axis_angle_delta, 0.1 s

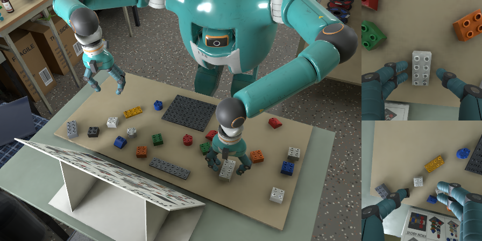R 508 -234 158, 0 0 -100, -27 96 0, 54, tips 0 -36 146, 12 35 146, -12 35 146. L 592 193 37, 0 0 -100, 0 100 0, 49, tips 0 34 146, 12 -32 147, -12 -32 147. Base. Camera 1056 305 784, -59 -31 -75, -38 92 -8

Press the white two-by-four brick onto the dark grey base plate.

right position: 0.0 0.0 0.0; gripper: 5.4; thumb: 0.0 0.0 0.0; index: 0.0 0.0 0.0; middle: 0.0 0.0 0.0
left position: 0.0 -0.1 -0.7; rotation: -0.11 -0.99 -0.04 0.1; gripper: 4.7; thumb: 0.0 -0.1 0.0; index: 0.0 0.1 0.0; middle: 0.0 0.1 0.0
base: 0.0 0.0 0.0
